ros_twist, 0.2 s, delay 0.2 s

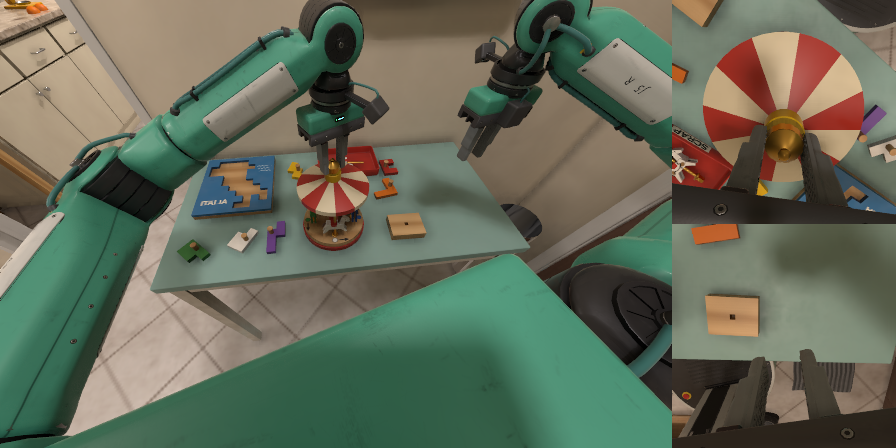R 386 -432 230, 0 0 -100, -5 -100 0, 27. L 471 -159 214, -1 0 -100, -21 98 0, 29. Camera 123 -30 512, 55 -22 -81, -37 -93 0

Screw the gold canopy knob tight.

right_twist: {linear: {x: 0.000, y: 0.000, z: 0.000}, angular: {x: 0.00, y: 0.00, z: 0.00}}
right_gripper: {position: 0.027}
left_twist: {linear: {x: 0.003, y: -0.005, z: 0.000}, angular: {x: 0.01, y: 0.01, z: -0.01}}
left_gripper: {position: 0.044}
